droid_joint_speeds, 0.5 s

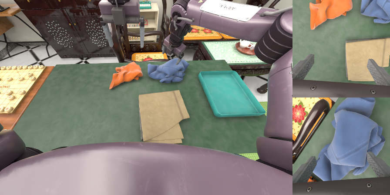R joints 110 18 -111 66 -72 7 2, 672 -131 918, 34 -4 -94, -65 -73 -20, 105. L joints 146 10 -127 79 -84 57 143, 503 93 1094, 0 0 -100, 0 -100 0, 110. Torso joints 606. Base. Head 2 58. Camera 125 2 1303, 53 2 -85, 4 -100 0

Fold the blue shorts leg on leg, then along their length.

[-0.03, -0.11, -0.04, -0.12, 0.00, 0.10, 0.55, 0.09, 0.01, -0.02, -0.01, -0.02, -0.02, 0.02, -0.03, 0.00, -0.007, 0.000, 0.000, 0.000, 0.00, 0.00]
